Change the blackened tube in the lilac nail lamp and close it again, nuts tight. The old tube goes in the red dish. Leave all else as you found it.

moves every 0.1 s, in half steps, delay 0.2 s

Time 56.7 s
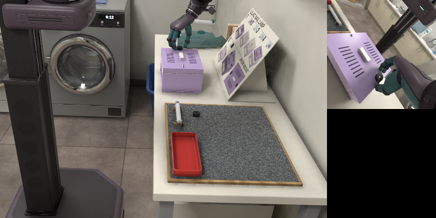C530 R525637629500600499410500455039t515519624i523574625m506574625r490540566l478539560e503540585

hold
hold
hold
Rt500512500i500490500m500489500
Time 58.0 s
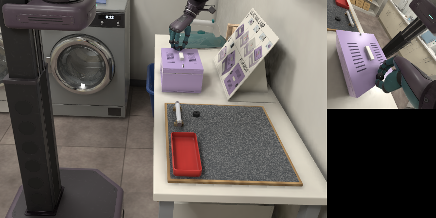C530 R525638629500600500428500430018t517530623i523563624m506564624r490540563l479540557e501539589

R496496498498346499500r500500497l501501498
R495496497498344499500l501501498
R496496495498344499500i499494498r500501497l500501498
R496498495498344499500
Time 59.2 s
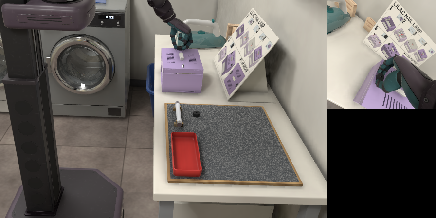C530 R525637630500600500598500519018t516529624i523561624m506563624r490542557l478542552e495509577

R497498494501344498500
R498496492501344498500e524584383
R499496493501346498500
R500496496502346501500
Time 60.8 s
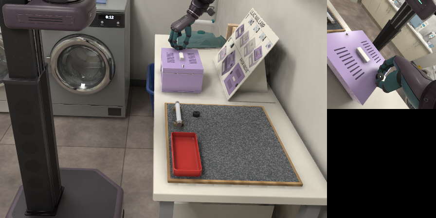C530 R525637629501600501412501453018t516530624i523563624m506563624r490543556l478541551e503541583

hold
R495498497
hold
hold
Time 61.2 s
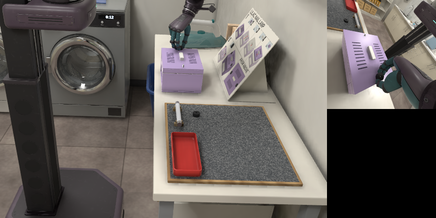C530 R525637629500600500431500428018t516530624i523563624m506563625r490543556l478541551e502539588

Rt499510497i500497499m500496498
R495496497500504500500t500501500i500500501m500499500
R495492497500520500500t500498500i500502500m500502500
R495488497500540500500t500497500i500504500m500505500
R496484498500570500500t499492500i500510500m500510500r500499502l500499501
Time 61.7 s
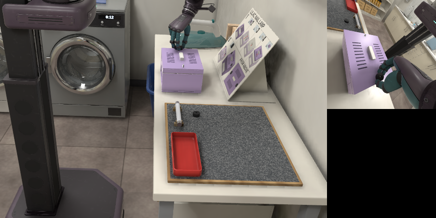C530 R525637629500600500430500428020t516528624i524563625m506563625r490543556l478541551e502539588

R498484499500596500500t499492500r500500504l501497503
R499488497502622501500t499494500r500499504l501498505
R499494497502640501500t499498500r500497504
R499496497502650501500r500498504l500500502
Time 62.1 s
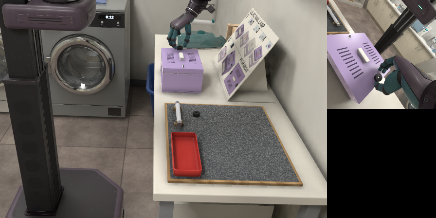C530 R524635629501600499408500461038t515520624i524573625m507573625r490542559l478539553e503539583

R498496499502654501500r500498504l500501503e502468365
R498494499502656501500r500500502l500500504
R498494499502658501500r500500502l500500503
R498494499502658501500
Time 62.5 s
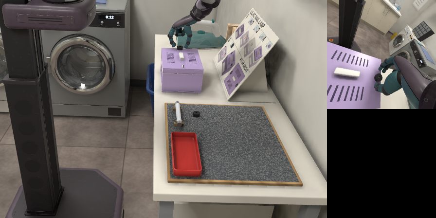C530 R525635629501600499409501541040t515519624i524574625m507574625r490540564l478539557e505536566

R497496496503658499500r500500502
R496498495503658499500
R496498495503658499500
R497498496503656499500
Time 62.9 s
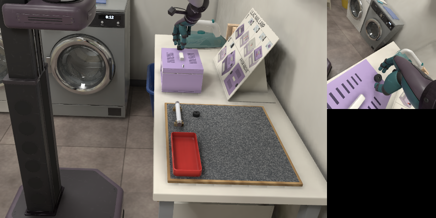C530 R524635630500600499474501597039t515519624i524574625m507574625r490540566l478539559e501526549

R498498495501656498500e469414613
R499498493499656497500
R500498491497658496500e465448660
R501496489496658495500e465472658
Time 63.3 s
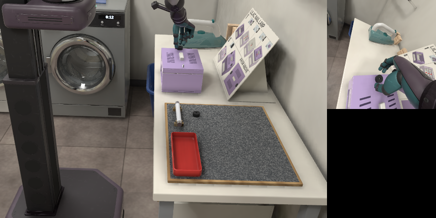C530 R524635630498600501558500582039t515519624i524574625m507574625r490540566l478539559e496511556

R499496488495658497500e469492642
R497496489495656497500e479514620
R493498492496656500500
R489498494497656501500
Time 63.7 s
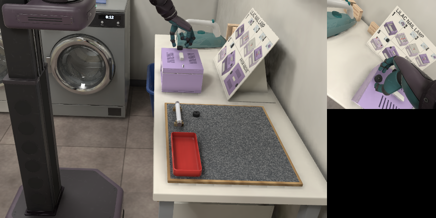C530 R526634630500600502600500507039t515519624i524574625m507574625r490540566l478539559e492505580

R486500497496656503500
R488500498498656504500
R488500501498656504500
R491498500498656504500
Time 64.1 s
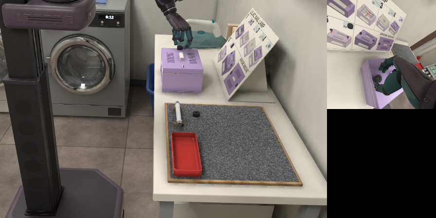C530 R526634629501600501569500427039t515519624i524574625m507574625r490540566l478539559e491511593

R493498501498656504500
R496498500501656503500
R496500500501654503500
R496504500501642503500
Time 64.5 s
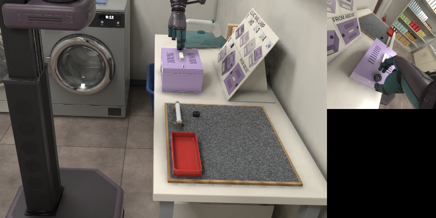C530 R525634629501600500488500401039t515519624i524574625m507574625r490540566l478539559e495524597

R496508498501624503500e530558448
R498510499499596502500e527554442
R498510499499570502500e522548446
R498506499500542500500e516534466
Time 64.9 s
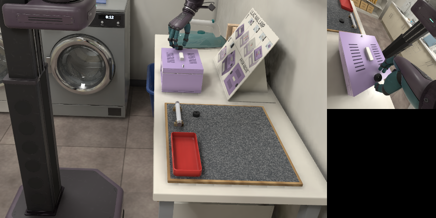C530 R524635629500600500422500438039t515519624i524574625m507574625r490540566l478539559e500534591

hold
hold
hold
R497500496502500501500
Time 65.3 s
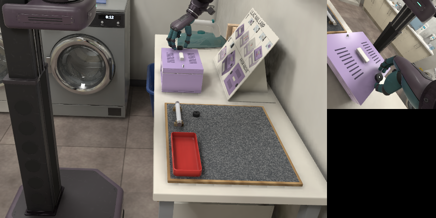C530 R524637629500600499409500458039t515519624i524574625m507574625r490540566l478539559e503540584

hold
hold
Rt500512500i500489500m500489500
R498498499500496500500
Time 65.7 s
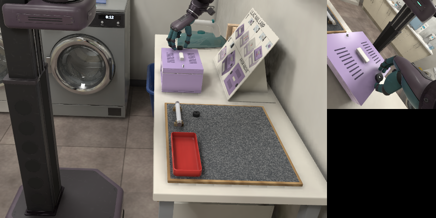C530 R524637629500600500409500459039t515519624i524574625m507574625r490540566l478539559e503540584

R498498499500486500500t500511500i500489500m500489500
R498498499500472500500t500500499i500502500m500502500
R496498498500448500500t501506498i499501499m500501499r500501498l501500499
R496498498500424500500t501514495i499497498m499497497r500500497l501500497
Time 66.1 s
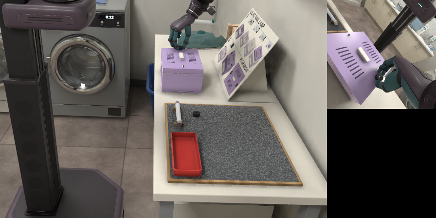C530 R525637629500600500411500455020t515528625i524563625m507563625r490540566l478539559e503540584

R496498498501396498500t501519494i499493498m499493497r500500497
R496498498500372500500r500500497l501500497
R495496497500356500500t500519494i499492498m500493498r500500497l501500498
R495496497498350499500r500500497l500500498
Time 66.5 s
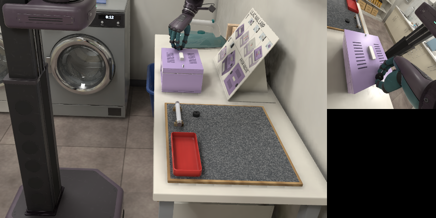C530 R525637629500600500438500421019t517529623i523564624m506563623r490540563l479539557e501538589

R495498497498348499500r500500497l500500498
R496498498498346499500r500500497l500500498
R496496498498346499500l500501498e479422484
R496496498498346499500
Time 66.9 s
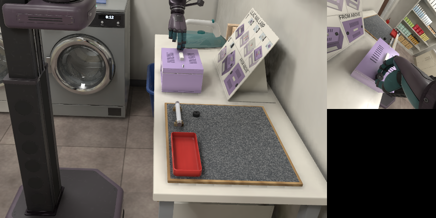C530 R525637629500600500517500401018t517530624i523563624m506563624r491540560l479539554e498529592

R496496498500346500500t499518494r499501498l500501499
R496496498500346500500
R496496495500348500500
R496496495500348500500r500502499l500501499e499460418
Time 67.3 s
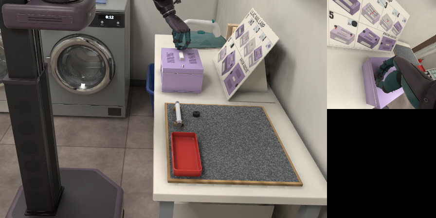C530 R525637629500600500586500448018t516530624i523563624m506563624r490540557l479540552e495517589

R496496495500348500500
R496496495500346500500e514496376
R496498495500346500500
R496498495501346498500
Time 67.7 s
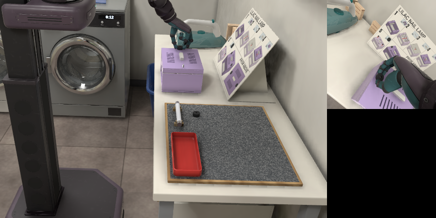C530 R525637630500600500595500530018t516529624i523562624m506563624r490542556l478542551e495509577

R496498495501346498500
R498498495501346498500e522578391
R499498493500346500500
R501498494502348501500
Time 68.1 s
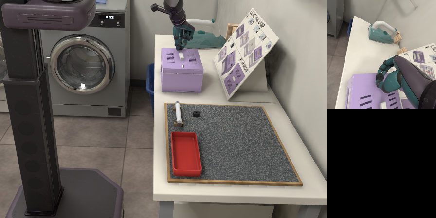C530 R524637630500600500539500592018t515529624i523561624m506563624r490542556l478542551e497513556

R500498496502348501500t502520494r500501499
R500498496502348501500
R499498497502348501500
R499498497499348502500
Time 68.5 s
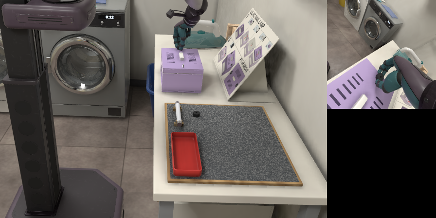C530 R524637629501600500456500590018t517529624i523562624m506563624r490543556l478542551e501527549

R498498499499348502500
R498498499497346501500t499518494
R496496500497346501500
R496496500497350501500
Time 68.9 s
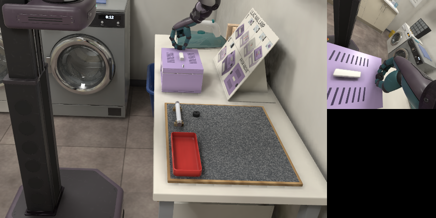C530 R525637629501600501404501526018t518530624i523563624m506563624r490543556l478542551e505538564

R496496500496368503500
R496496500496392503500
R494496499497430501500
Rt498518494
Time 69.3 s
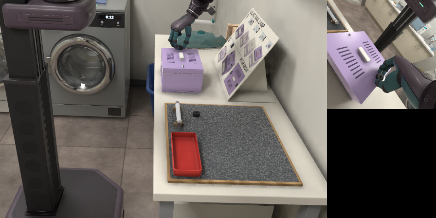C530 R525637629500600501414501449018t518530624i523562624m506563624r490543556l478542551e503540582

R494496499500484500500
hold
hold
hold
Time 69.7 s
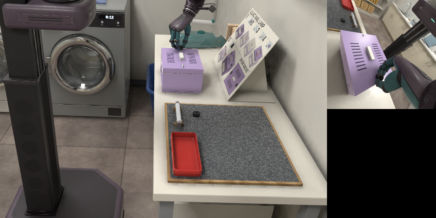C530 R525637629500600500428500431018t518530624i523562624m506563624r490543556l478542551e502539587

Rt498509498i499496499m500497499
R495496497500504500500t500499500i500499500m500499500
R496492498500520500500t500498500i500502500m500502500
R496488498500540500500t500497500i500504500m500504500
R496486498500570500500t499493500i500510500m500510500r500499502l500499501
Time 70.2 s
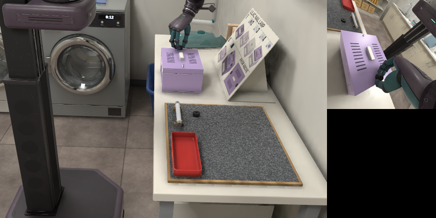C530 R525636629500600500427500431020t518528624i523563625m506563624r490543556l478542551e502539588

R496486498500596500500t498492500r500498506l501497503
R499490497500622500500t498494500i500506501m500506501r500499504l501498505
R499492497502640501500r500497504
R499494497502650501500t499500500r500499505l500500502
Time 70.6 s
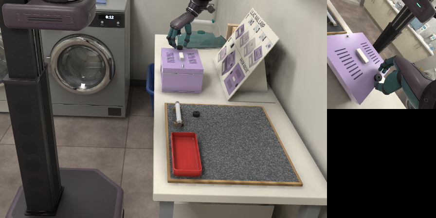C530 R524635629501600500406500465037t517520624i523572625m506573624r490541559l479539553e503539583

R499494497502656501500l500500502
R499496497502656501500
R499496497502658501500i500501500r500500502l500500502
R497496496504658502500r500500501l500500502
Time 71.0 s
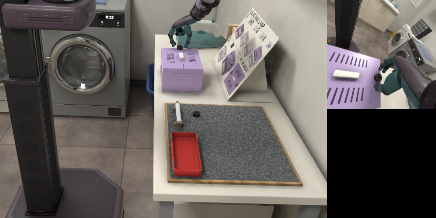C530 R525634629501600499411501545039t515519624i523573626m506574625r490540565l479539557e505535565

R497496496504658500500
R497496496503658499500
R497498496501658498500
R498498495501656498500
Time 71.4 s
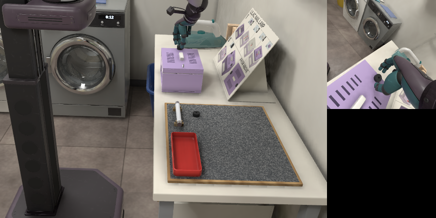C530 R525634630500600500478500598039t515520624i523574626m506574625r490540566l478539559e501524549

R499498493501656498500
R500496491499656497500e469436640
R500496491499658497500
R498498490496658498500
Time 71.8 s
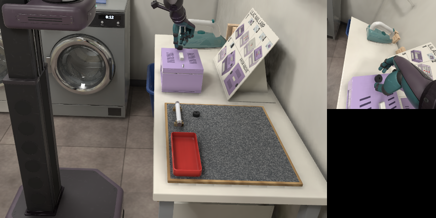C530 R524634630498600501561500579039t515520624i523574626m506574625r490540566l478539559e496510557

R497498489496658498500e472498637
R496498491496656500500e483520613
R491498491496656500500e496540588
R489500494495656502500
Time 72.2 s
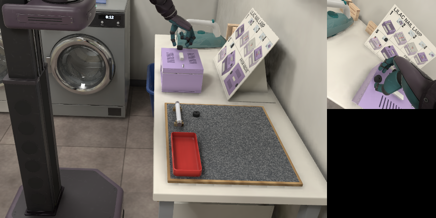C530 R526634630500600502600500502039t515520624i523574626m506574625r490540566l478539559e491505580

R488500498496656503500
R487500500498656504500
R488500501498656504500
R491498500498656504500
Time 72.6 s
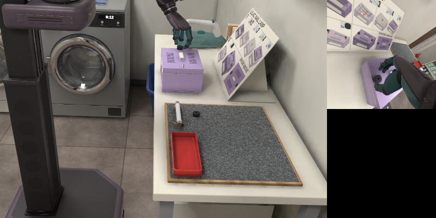C530 R526634629501600501566500425039t515520624i523574626m506574625r490540566l478539559e492512593

R494498499498656504500
R494498499501656503500
R496500500501654503500
R496504500501642503500
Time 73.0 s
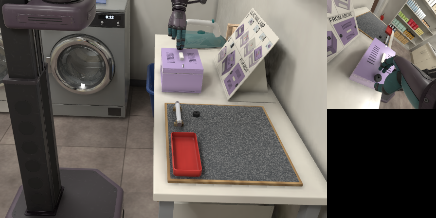C530 R525634629501600500484500401039t515520624i523574626m506574625r490540566l478539559e496524596

R498506499499624502500e530558448
R498508499499596502500e526550439
R499508497500570500500e525546445
R499506497502542501500
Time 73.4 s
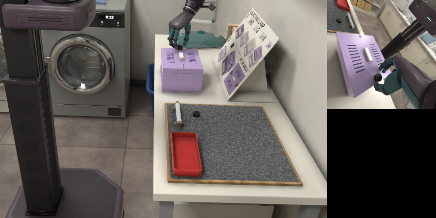C530 R524635629500600500419500441039t515520624i523574626m506574625r490540566l478539559e500534590

hold
hold
hold
hold
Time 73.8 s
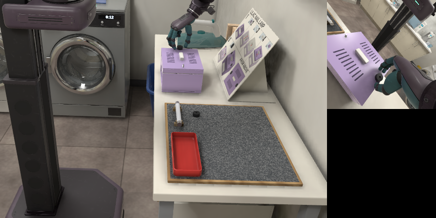C530 R525636629500600500408500462039t515520624i523574626m506574625r490540566l478539559e503540583

Rt500506500i500493500m500494500
R496500498500496500500t500512500i500487500m500488500
R496500498500486500500i500487500m500488500
R496500498500472500500t500509500i500494500m500495500
R496500498500448500500t499500500
